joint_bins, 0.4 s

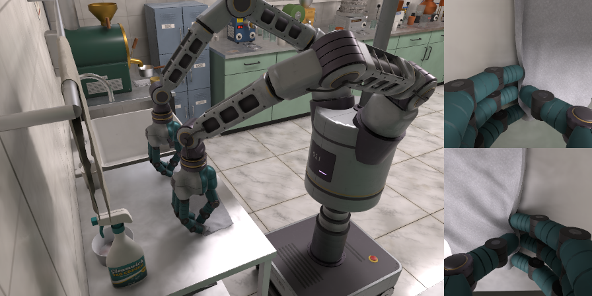R joints -4 54 -22 85 -3 38 -6, 765 -301 892, 2 0 -100, 100 0 2, 0, tips 0 -13 231, 37 1 233, 0 14 236, -37 1 233. L joints 7 62 23 84 -56 53 46, 769 61 891, 2 1 -100, -100 0 -2, 0, tips 0 17 230, 37 -5 233, 0 -11 235, -37 -1 233. Torso joints 177. Camera 1034 856 1695, -36 -78 -52, -91 42 0

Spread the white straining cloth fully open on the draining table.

129 132 128 119 128 132 129 0 128 128 128 128 128 128 128 128 128 128 128 128 128 130 128 122 128 128 125 0 128 128 128 128 128 128 128 128 128 128 128 128 128
